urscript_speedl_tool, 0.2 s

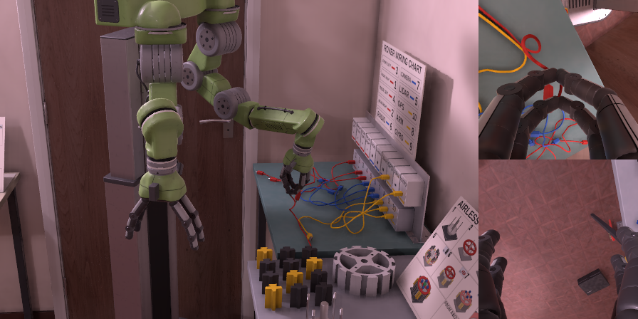R -153 621 1141, 0 100 0, 96 0 -29, 126, tips 18 -74 147, 18 74 147, -18 74 147, -18 -74 147. L 179 805 1805, -14 95 27, -84 -26 48, 0, tips 18 2 147, 18 -7 148, -18 -3 146, -18 5 146. Base. Camera 918, 0 37 93, 100 -1 0

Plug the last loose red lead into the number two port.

speedl(in_tool([0.000, 0.000, 0.000, 0.00, 0.00, 0.00]), a=5) # right
rq_move(0) # right
set_thumb([0.000, 0.000, 0.000]) # right
set_index([0.000, 0.000, 0.000]) # right
set_middle([0.000, 0.000, 0.000]) # right
set_ring([0.000, 0.000, 0.000]) # right
speedl(in_tool([-0.067, -0.004, 0.073, -0.15, -0.16, -0.64]), a=5) # left
rq_move(255) # left
set_thumb([0.000, 0.000, 0.000]) # left
set_index([0.000, 0.000, 0.000]) # left
set_middle([0.000, 0.000, 0.000]) # left
set_ring([0.000, 0.000, 0.000]) # left
set_base([0.000, 0.000, 0.00])
